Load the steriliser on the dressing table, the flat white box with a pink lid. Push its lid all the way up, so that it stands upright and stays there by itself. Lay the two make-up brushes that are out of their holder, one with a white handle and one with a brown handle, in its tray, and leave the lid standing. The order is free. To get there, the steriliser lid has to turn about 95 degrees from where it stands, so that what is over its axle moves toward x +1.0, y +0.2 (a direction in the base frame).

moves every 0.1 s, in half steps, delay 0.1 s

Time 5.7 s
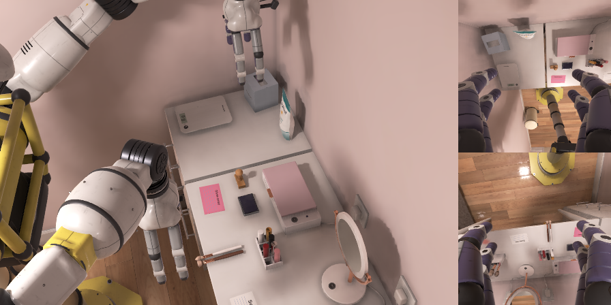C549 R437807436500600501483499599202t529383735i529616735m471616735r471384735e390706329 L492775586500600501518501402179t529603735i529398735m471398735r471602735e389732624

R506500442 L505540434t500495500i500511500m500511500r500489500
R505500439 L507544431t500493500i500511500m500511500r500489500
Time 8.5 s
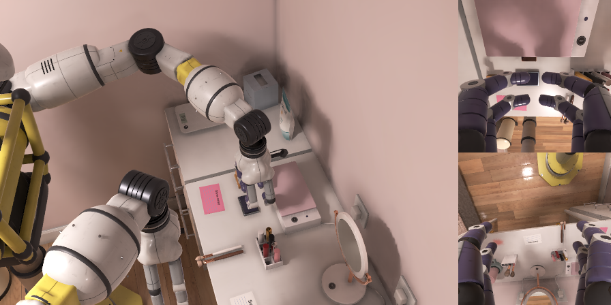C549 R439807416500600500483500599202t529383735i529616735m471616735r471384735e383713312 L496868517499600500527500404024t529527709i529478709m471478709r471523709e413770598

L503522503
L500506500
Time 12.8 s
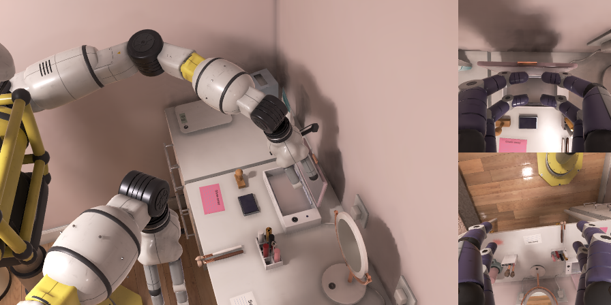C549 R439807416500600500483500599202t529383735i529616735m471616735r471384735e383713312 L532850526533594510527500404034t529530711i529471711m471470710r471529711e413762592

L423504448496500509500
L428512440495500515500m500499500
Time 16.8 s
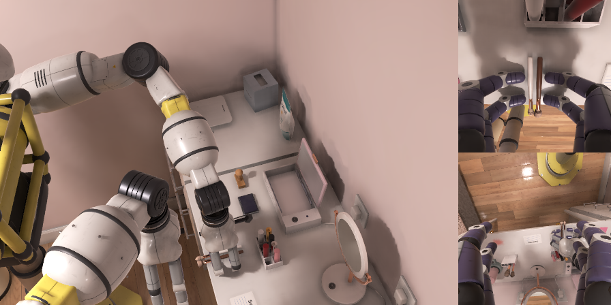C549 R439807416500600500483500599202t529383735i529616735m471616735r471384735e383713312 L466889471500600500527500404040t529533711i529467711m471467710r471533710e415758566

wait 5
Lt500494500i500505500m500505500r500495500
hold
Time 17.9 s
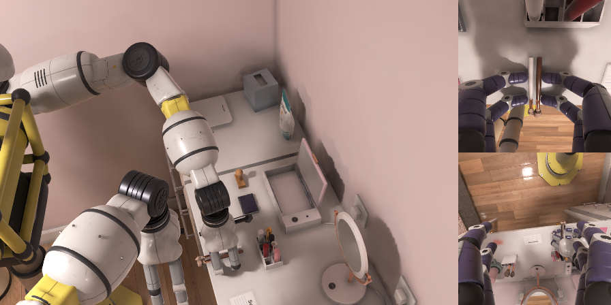C549 R439807416500600500483500599202t529383735i529616735m471616735r471384735e383713312 L466889471500600500527500404026t529526711i529475710m471474710r471525711e415758566

Lt500497500i500505500m500505500r500495500
L500502500t500496500i500505500r500495500
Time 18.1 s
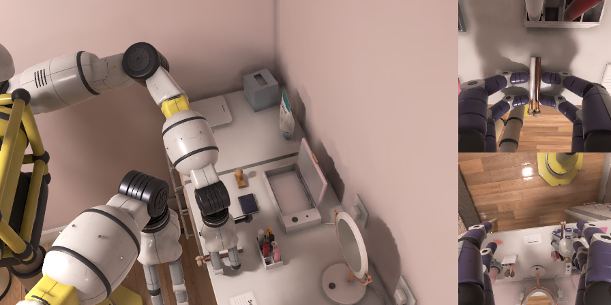C549 R439807416500600500483500599202t529383735i529616735m471616735r471384735e383713312 L466889471500600500527500404022t529525711i529477711m471476710r471523711e415758566

Lt500496500i500501500m500500501r500499500
Lt500500499i500502499m500501499r500498499
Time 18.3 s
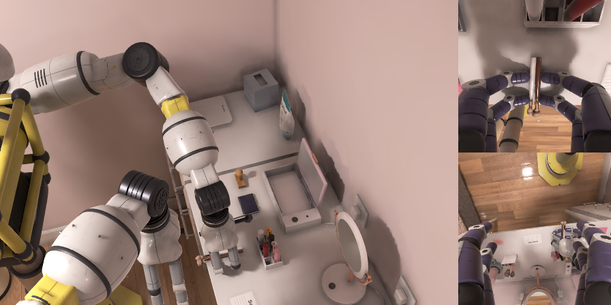C549 R439807416500600500483500599202t529383735i529616735m471616735r471384735e383713312 L466889471500600500527500404020t529524711i529478711m471477711r471522711e415758566

Lt500499498i500505497m500505497r500496497
Lt500497497i500508496m500508496r500493496
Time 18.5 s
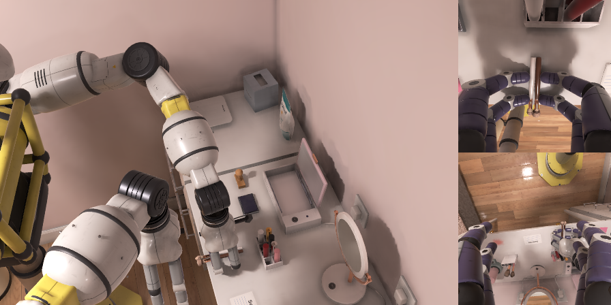C549 R439807416500600500483500599202t529383735i529616735m471616735r471384735e383713312 L466889471500600500527500404021t529524711i529478710m471477710r471522710e415758566

Lm500507497
Li500506498
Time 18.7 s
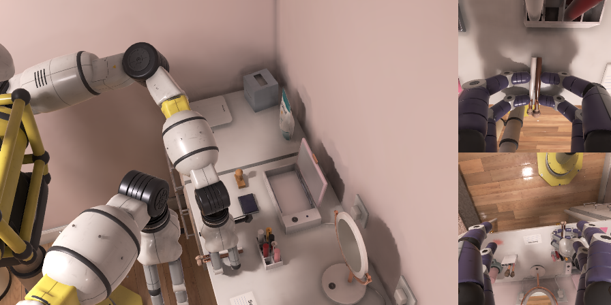C549 R439807416500600500483500599202t529383735i529616735m471616735r471384735e383713312 L466889471500600500527500404019t529524710i529479710m471478710r471521710e415758566

Lt500499500i500503499m500503499r500496499
hold
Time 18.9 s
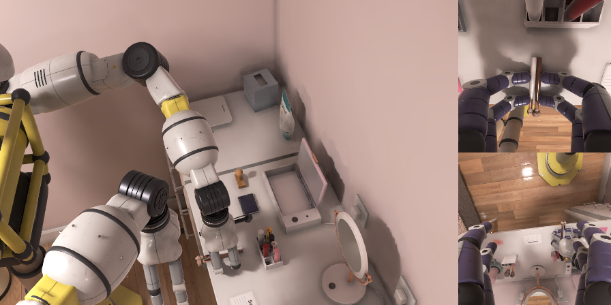C549 R439807416500600500483500599202t529383735i529616735m471616735r471384735e383713312 L466889471500600500527500404018t529523710i529480709m471478709r471521709e415758566

Lt500498499m500504498r500495498
L500500500i500504498m500505498
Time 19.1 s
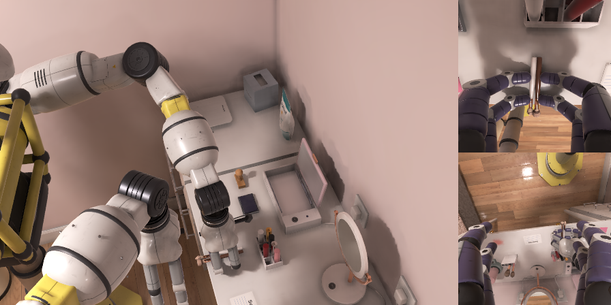C549 R439807416500600500483500599202t529383735i529616735m471616735r471384735e383713312 L466889471500600500527500404018t529524710i529480709m471478710r471521710e415758566

L500496500r500494498
L500490500
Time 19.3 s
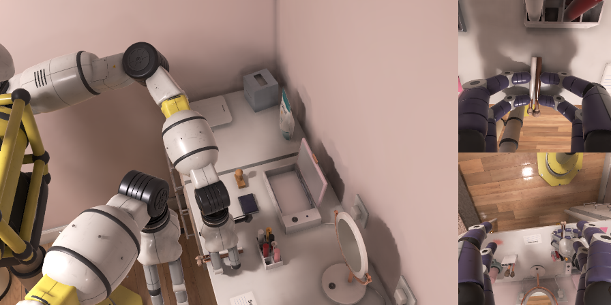C549 R439807416500600500483500599202t529383735i529616735m471616735r471384735e383713312 L466889471500600500527500404018t529523709i529480709m471478710r471521709e415758566

L500480500
L500468500
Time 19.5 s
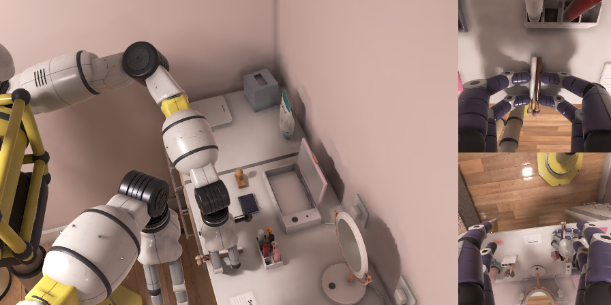C549 R439807416500600500483500599202t529383735i529616735m471616735r471384735e383713312 L466887471500600500527500404017t529523709i529480709m471478710r471521710e415757567

L500444500502508501500
L500422500502514501500e489460504
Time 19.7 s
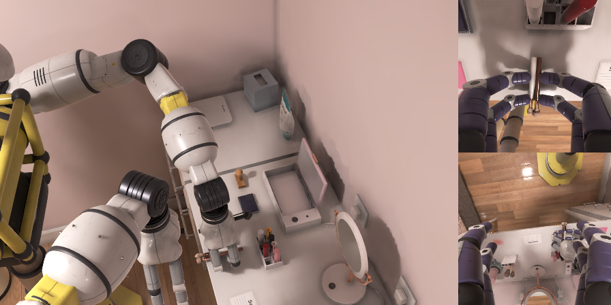C549 R439807416500600500483500599202t529383735i529616735m471616735r471384735e383713312 L466881471501600500525500403017t529523709i529480709m471478710r471521710e414754568

L504418502502518501500e487456505
L507424508503520499500
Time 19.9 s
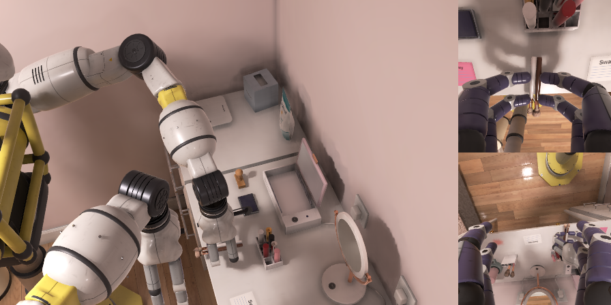C549 R439807416500600500483500599202t529383735i529616735m471616735r471384735e383713312 L466874471501600500520500402017t529523709i529480709m471478710r471521710e414752568

L516442518504524500500
L526458531504528500500m500506497
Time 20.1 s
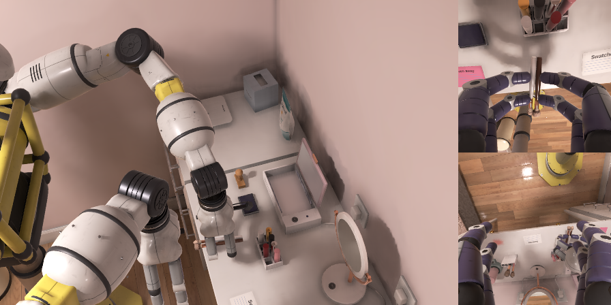C549 R439807416500600500483500599202t529383735i529616735m471616735r471384735e383713312 L468865473502600502509501400017t529523709i529480709m471478710r471521710e412746570

L534478542504534500500
L542492549504536500500
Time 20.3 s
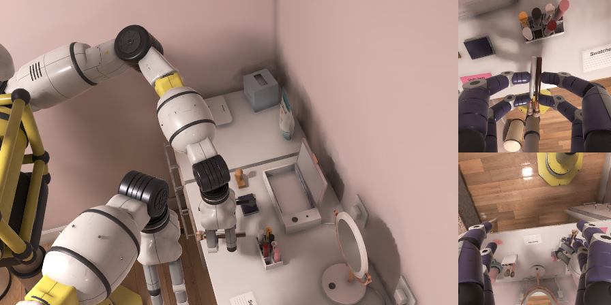C549 R439807416500600500483500599202t529383735i529616735m471616735r471384735e383713312 L472862477503600503496503400017t529523709i529480709m471478710r471521710e412746573

L545498555504536500500r500494497e500510524
L547498556505534498500
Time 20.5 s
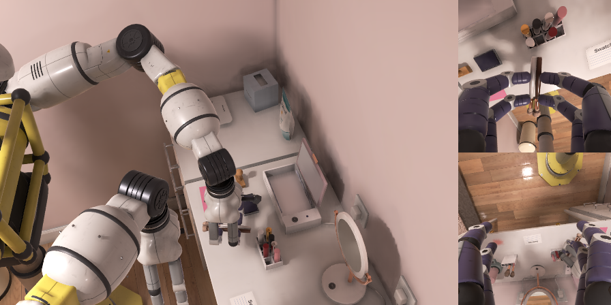C549 R439807416500600500483500599202t529383735i529616735m471616735r471384735e383713312 L477862483503600504482504402017t529523709i529480709m471478710r471521710e412748576

L545496555506534496500
L545496555506536496500
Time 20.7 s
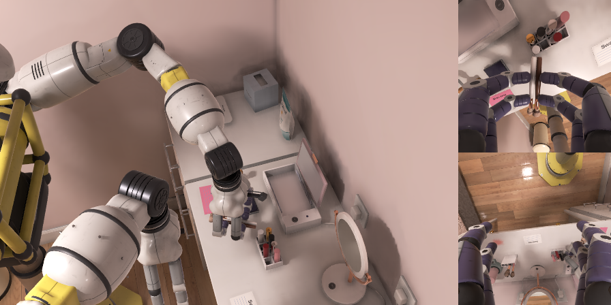C549 R439807416500600500483500599202t529383735i529616735m471616735r471384735e383713312 L482862489505600505469506405017t529523709i529480709m471478710r471521710e412749579

L547498556504536495500
L545500555503534497500e499508526
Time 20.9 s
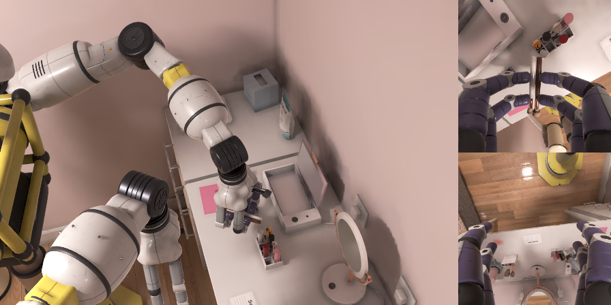C549 R439807416500600500483500599202t529383735i529616735m471616735r471384735e383713312 L487861495506600505456508411017t529523709i529480709m471478710r471521710e412751582

L545498555505536498500e496504524
L544496553504534495500
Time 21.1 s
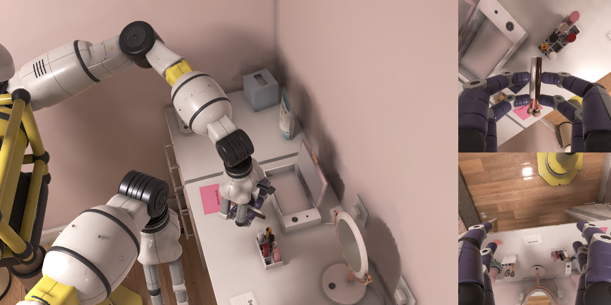C549 R439807416500600500483500599202t529383735i529616735m471616735r471384735e383713312 L492861501507600506444509418017t529523709i529480709m471478710r471521710e412752585

L545496555504534495500
L545496555504536495500
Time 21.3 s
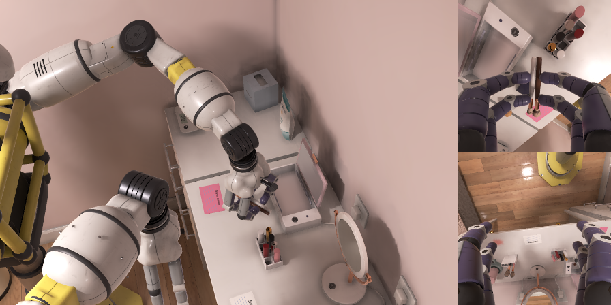C549 R439807416500600500483500599202t529383735i529616735m471616735r471384735e383713312 L497861507509599506433510426017t529523709i529480709m471478710r471521710e412753588

L547498556506536496500
L546500554506534496500e495504520
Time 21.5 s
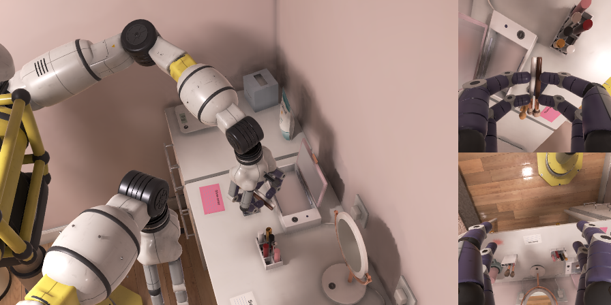C549 R439807416500600500483500599202t529383735i529616735m471616735r471384735e383713312 L502860514511599506423512437017t529523709i529480709m471478710r471521710e411755591

L546504549504534495500
L547506543504534495500
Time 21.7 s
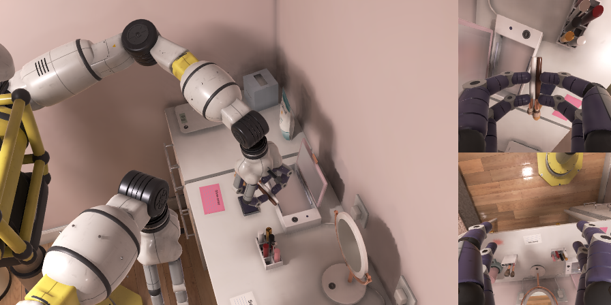C549 R439807416500600500483500599202t529383735i529616735m471616735r471384735e383713312 L507861519513599506415514448017t529523709i529480709m471478710r471521710e411756593

L547516536504528495500
L550524529504524495500i500504499
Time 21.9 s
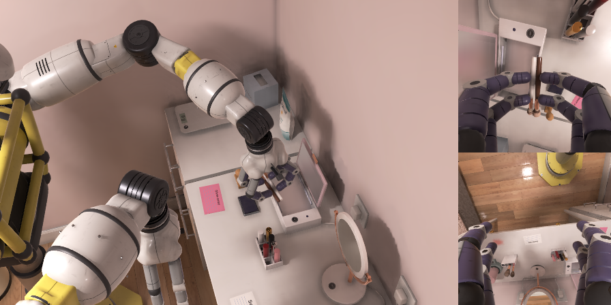C549 R439807416500600500483500599202t529383735i529616735m471616735r471384735e383713312 L513862523514599505410515459017t529523709i529480709m471478710r471521710e412759593

L552532521503522497500
L550534516504520495500e512530477
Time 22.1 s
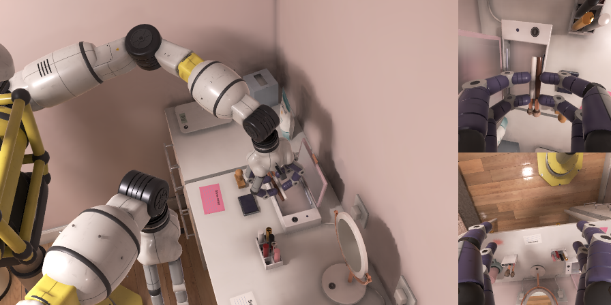C549 R439807416500600500483500599202t529383735i529616735m471616735r471384735e383713312 L518865526514599505407515467017t529523709i529480710m471478710r471521710e413763592

L532528508502512495500t500499500i500504498m500506496e506514487
L511516500
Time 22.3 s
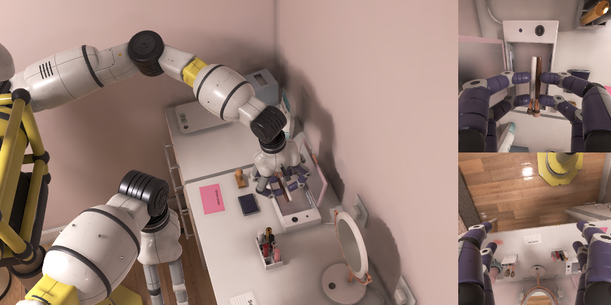C549 R439807416500600500483500599202t529383735i529616735m471616735r471384735e383713312 L522868527515599505405515472017t529523710i529480710m471478710r471521710e414765590

hold
Lm500506497
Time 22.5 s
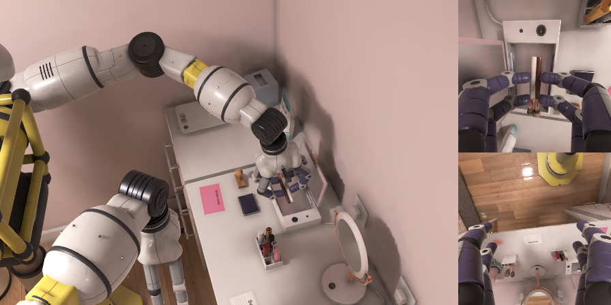C549 R439807416500600500483500599202t529383735i529616735m471616735r471384735e383713312 L523869527516599505405517473017t529523710i529480710m471479709r471521710e414766590

L500500500
hold
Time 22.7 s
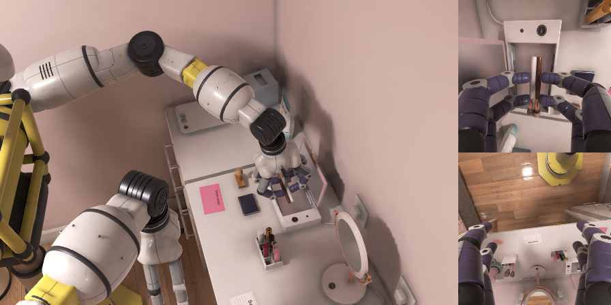C549 R439807416500600500483500599202t529383735i529616735m471616735r471384735e383713312 L523869527517598505405518473017t529523710i529480710m471479709r471521710e414765590

hold
L500510500
L500522500
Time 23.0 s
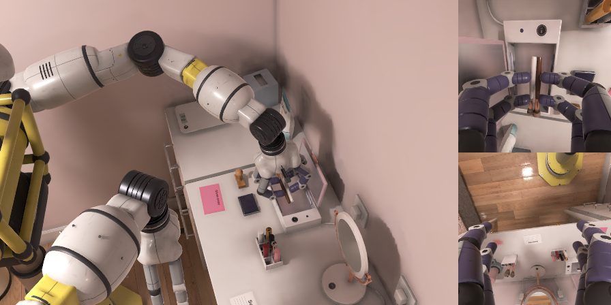C549 R439807416500600500483500599202t529383735i529616735m471616735r471384735e383713312 L523869527517598505405518473017t529523710i529480710m471479709r471521710e414766590

L500528500
L500524500
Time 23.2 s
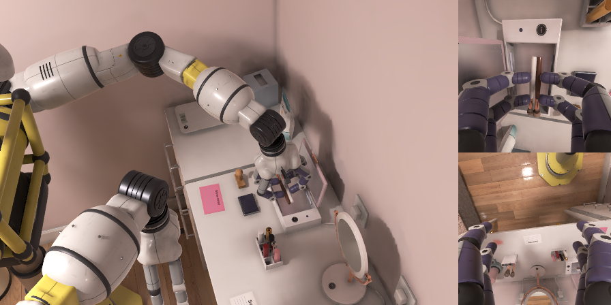C549 R439807416500600500483500599202t529383735i529616735m471616735r471384735e383713312 L523873527517598505405517473017t529523710i529480710m471479709r471521710e414768590

L498518499
L498514499
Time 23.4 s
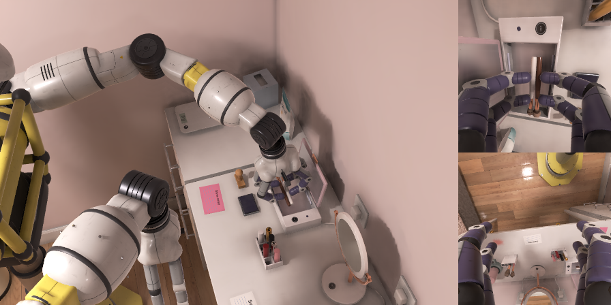C549 R439807416500600500483500599202t529383735i529616735m471616735r471384735e383713312 L523875527517598505405517473017t529523710i529480710m471479709r471521710e414769590

L500508500
hold
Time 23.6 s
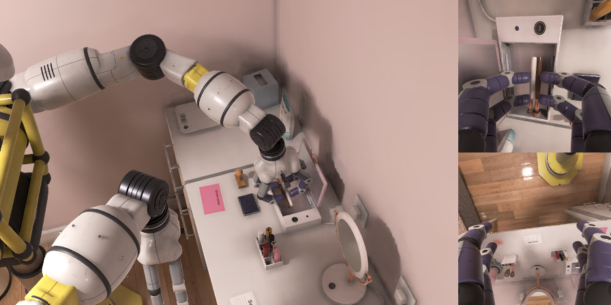C549 R439807416500600500483500599202t529383735i529616735m471616735r471384735e383713312 L522876527517598505405518473017t529523710i529480710m471479709r471521710e415769590

hold
hold
hold
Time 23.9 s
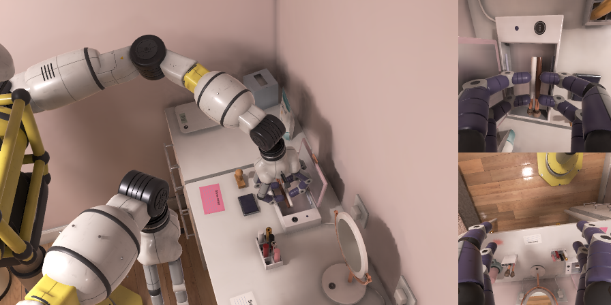C549 R439807416500600500483500599202t529383735i529616735m471616735r471384735e383713312 L522876527517598505405517473017t529523710i529480710m471479709r471521710e415769590

Li500502499m500503498r500497498
Lt500501500i500501500m500501500r500499500
Lt500502500i500498500m500498500r500502500
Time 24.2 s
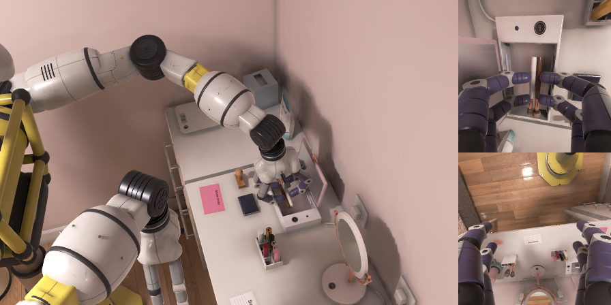C549 R439807416500600500483500599202t529383735i529616735m471616735r471384735e383713312 L522876527517598505405517472018t529523710i529480710m471478709r471521710e415769590

Lt500503500i500497500m500497500r500503500
hold
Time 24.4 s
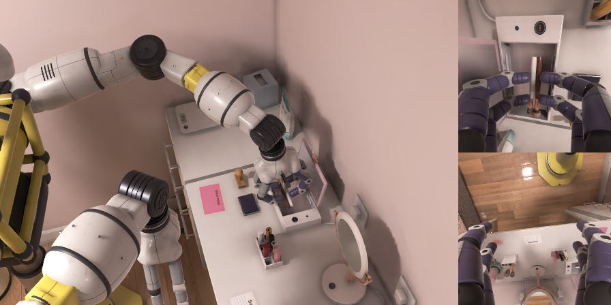C549 R439807416500600500483500599202t529383735i529616735m471616735r471384735e383713312 L522876527517598505405517472018t529524710i529480710m471478710r471522710e415769590

Lm500499500
L496488498
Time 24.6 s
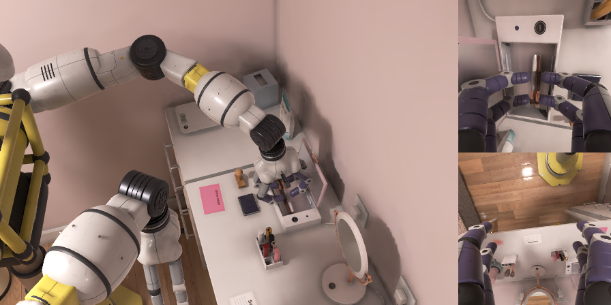C549 R439807416500600500483500599202t529383735i529616735m471616735r471384735e383713312 L522876527517598505405517472022t529525709i529478710m471476710r471523710e415769590

L490464498
L483440494i500498500r500501500e491458511
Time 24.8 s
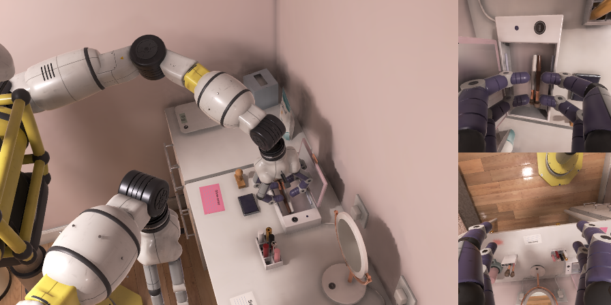C549 R439807416500600500483500599202t529383735i529616735m471616735r471384735e383713312 L522875526517598505405518473023t529526710i529477710m471476710r471524710e414768591

L474428490t500499500m500499500e488448512
L467426490t500499501m500499501r500501501e487450514
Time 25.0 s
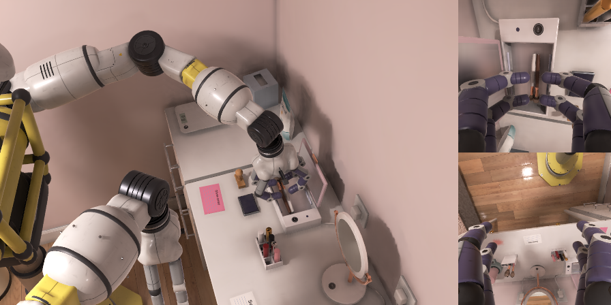C549 R439807416500600500483500599202t529383735i529616735m471616735r471384735e383713312 L520867526518598505406519473024t529526710i529476710m471476710r471524710e412761593

L463422490e487452514
L459416488i500499501e482448516
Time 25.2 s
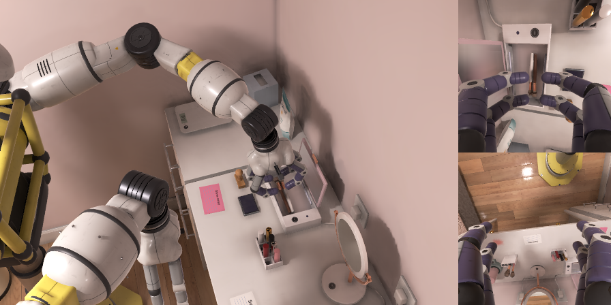C549 R439807416500600500483500599202t529383735i529616735m471616735r471384735e383713312 L517861525518598505406519473024t529526710i529476710m471475710r471525710e412759594

L457416488e484452512
L468436492500500504500e489466506
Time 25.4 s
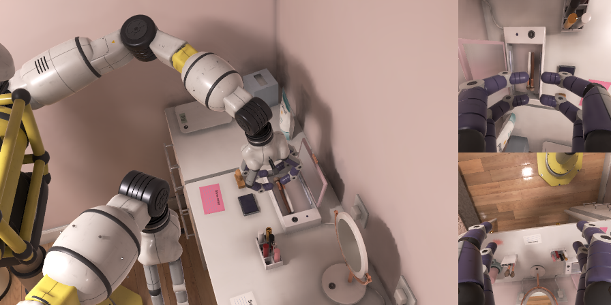C549 R439807416500600500483500599202t529383735i529616735m471616735r471384735e383713312 L511850523519598505406519473024t529525711i529475710m471475710r471525711e408750598

L486470496e497486497
hold
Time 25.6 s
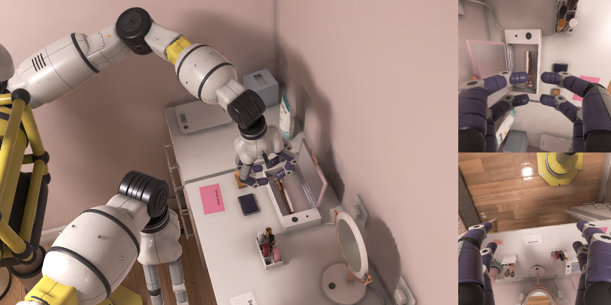C549 R439807416500600500483500599202t529383735i529616735m471616735r471384735e383713312 L509844523519598505406519473025t529525711i529475711m471475710r471525711e407748599

hold
hold
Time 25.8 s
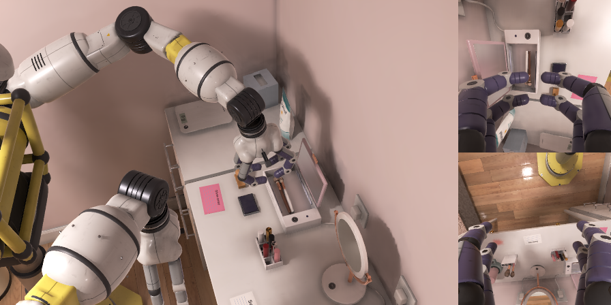C549 R439807416500600500483500599202t529383735i529616735m471616735r471384735e383713312 L508844523518598505406518473025t529525711i529475711m471475710r471525711e407748598

L498498499
hold
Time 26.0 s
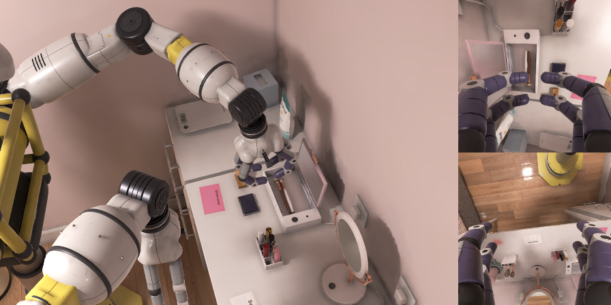C549 R439807416500600500483500599202t529383735i529616735m471616735r471384735e383713312 L508844523517598505405517473025t529525711i529475711m471475710r471525711e408748598

hold
hold
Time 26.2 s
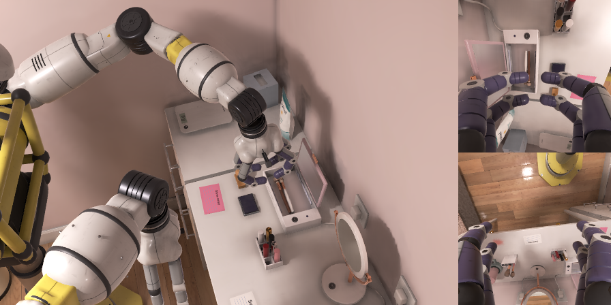C549 R439807416500600500483500599202t529383735i529616735m471616735r471384735e383713312 L508844523517598505405518473025t529525711i529475711m471475710r471525711e408748598

hold
hold
